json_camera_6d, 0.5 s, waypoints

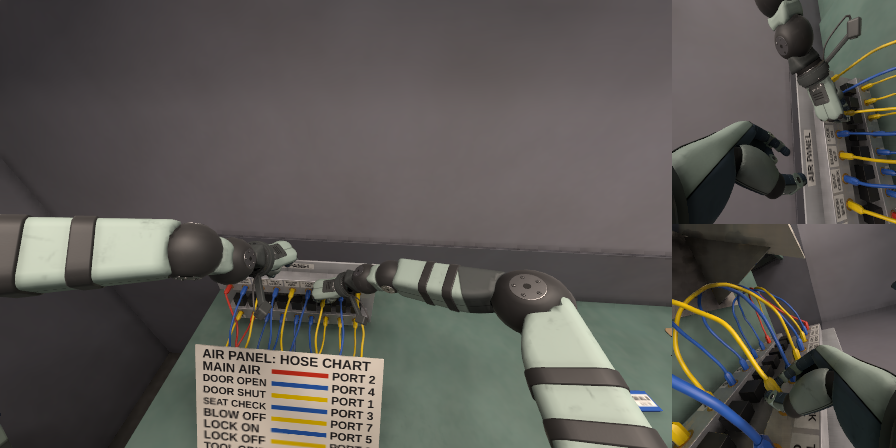R -40 227 665, -10 56 82, -99 -12 -4, 4, tips 14 26 104, 14 48 106, 6 38 53, -9 37 47. L -131 107 530, -28 50 82, -71 47 -53, 17, tips 12 -19 105, 13 -60 105, 5 -36 62, -8 -34 55. Base. Camera 1598, 0 -82 -58
{"right": {"position": [-0.040, 0.227, 0.665], "rotation": [-0.074, 0.819, -0.569, -0.992, -0.119, -0.042], "gripper": 0.004, "thumb": [0.014, 0.026, 0.104], "index": [0.014, 0.048, 0.106], "middle": [0.006, 0.038, 0.053], "ring": [-0.009, 0.037, 0.047]}, "left": {"position": [-0.131, 0.107, 0.530], "rotation": [0.644, 0.732, -0.223, -0.711, 0.465, -0.528], "gripper": 0.017, "thumb": [0.012, -0.019, 0.105], "index": [0.013, -0.060, 0.105], "middle": [0.005, -0.036, 0.062], "ring": [-0.008, -0.034, 0.055]}, "base": [0.000, 0.000, 0.000]}

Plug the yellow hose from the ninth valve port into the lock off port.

{"right": {"position": [-0.040, 0.224, 0.668], "rotation": [-0.074, 0.819, -0.569, -0.992, -0.119, -0.042], "gripper": 0.000, "thumb": [0.014, 0.038, 0.100], "index": [0.015, 0.036, 0.102], "middle": [0.006, 0.038, 0.053], "ring": [-0.009, 0.037, 0.047]}, "left": {"position": [-0.131, 0.107, 0.530], "rotation": [0.644, 0.732, -0.223, -0.711, 0.465, -0.528], "gripper": 0.017, "thumb": [0.012, -0.018, 0.105], "index": [0.013, -0.060, 0.105], "middle": [0.005, -0.036, 0.063], "ring": [-0.008, -0.034, 0.054]}, "base": [0.000, 0.000, 0.000]}
